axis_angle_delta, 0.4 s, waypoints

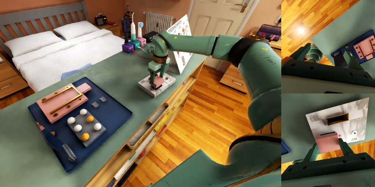R 533 -368 85, 1 0 -100, 23 -97 0, 66. L 371 369 323, 1 0 -100, 87 -50 0, 110. Base. Head -30 47. Camera 147 -40 504, 59 -34 -73, -50 -87 0

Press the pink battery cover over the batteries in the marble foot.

right position: 0.0 -0.1 -0.4; rotation: -0.42 -0.72 -0.55 0.1; gripper: 5.6
left position: 0.0 0.0 0.0
